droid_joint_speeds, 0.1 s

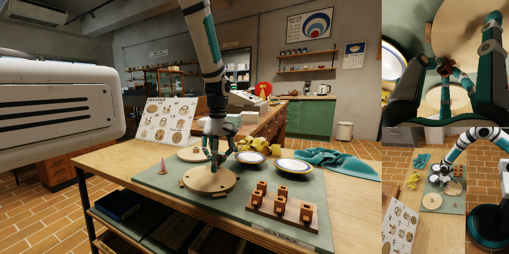R joints 3 49 101 0 30 -93, 588 -24 72, 0 0 -100, 0 100 0, 20, tips 0 -18 146, 98 -32 141, 10 15 146, -10 14 146, -98 -32 141. Torso joints 849. Base. Camera 40 -279 325, 81 54 -22, 55 -84 -4

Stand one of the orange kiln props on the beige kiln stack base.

[0.00, 0.02, -0.01, 0.00, -0.01, 0.00, 0.97, 0.000, 0.000, 0.000, 0.000, 0.000, 0.000, 0.000, 0.000, 0.000, 0.000, 0.000, 0.000, 0.000, 0.000, 0.000, 0.000, 0.000, 0.000, 0.00]
